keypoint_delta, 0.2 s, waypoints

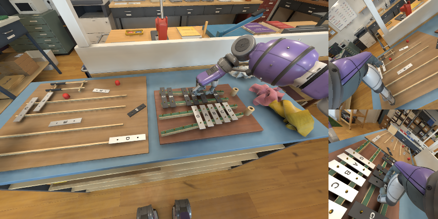R 177 366 373, 0 100 0, -99 0 -14, 10, tips 17 29 107, 18 64 108, 7 45 63, -10 43 56. L -475 148 115, 0 100 0, 14 0 -99, 96, tips 15 12 123, 21 -106 124, 4 -106 125, -13 -107 122. Base. Head -8 52. Camera 411, 0 79 62, 100 0 0

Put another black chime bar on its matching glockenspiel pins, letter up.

R500507500490500499510500501t500506497i501492496m500500500r500500500 L500500500 B500500500
